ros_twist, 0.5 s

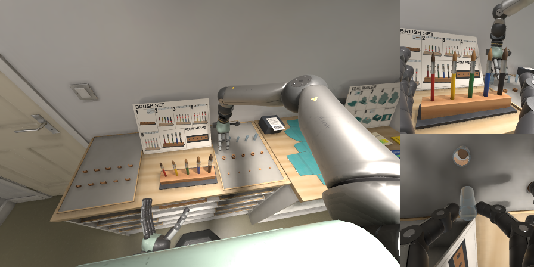R 638 -209 67, 0 0 -100, -100 -1 0, 18, tips 0 -18 145, 23 79 144, 0 18 146, -23 83 144. L 268 94 164, 90 -32 31, -33 -94 0, 126, tips 0 76 145, 23 -74 147, 0 -74 147, -23 -74 147. Base. Head -8 48. Camera 131 -12 699, 66 -9 -75, -14 -99 0

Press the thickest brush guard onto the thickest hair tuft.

right_twist: {linear: {x: -0.012, y: 0.005, z: 0.081}, angular: {x: 0.00, y: 0.00, z: 0.00}}
right_gripper: {position: 0.003}
right_thumb: {thumb_x: 0.000, thumb_y: 0.000, thumb_z: 0.000}
right_index: {index_x: 0.000, index_y: 0.000, index_z: 0.000}
right_middle: {middle_x: 0.000, middle_y: 0.000, middle_z: 0.000}
right_ring: {ring_x: 0.000, ring_y: 0.000, ring_z: 0.000}
left_twist: {linear: {x: 0.000, y: 0.000, z: 0.000}, angular: {x: 0.00, y: 0.00, z: 0.00}}
left_gripper: {position: 0.126}
left_thumb: {thumb_x: 0.000, thumb_y: 0.000, thumb_z: 0.000}
left_index: {index_x: 0.000, index_y: 0.000, index_z: 0.000}
left_middle: {middle_x: 0.000, middle_y: 0.000, middle_z: 0.000}
left_ring: {ring_x: 0.000, ring_y: 0.000, ring_z: 0.000}
cmd_vel: {linear: {x: 0.000, y: 0.000}, angular: {z: 0.000}}
head: {pan: 0.00, tilt: 0.00}
